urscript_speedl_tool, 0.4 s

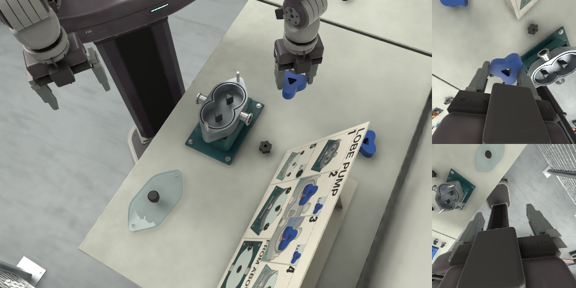R -315 611 448, 0 100 0, -93 0 -38, 94. L 126 766 568, 1 100 -1, -99 1 -16, 61. Base. Camera 943, -7 88 47, 100 8 0

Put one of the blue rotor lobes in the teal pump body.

speedl(in_tool([0.000, 0.001, 0.000, 0.00, 0.00, 0.00]), a=5) # right
rq_move(0) # right
speedl(in_tool([-0.047, 0.197, -0.006, 0.01, 0.00, 0.24]), a=5) # left
rq_move(115) # left
set_base([0.000, 0.000, 0.000])
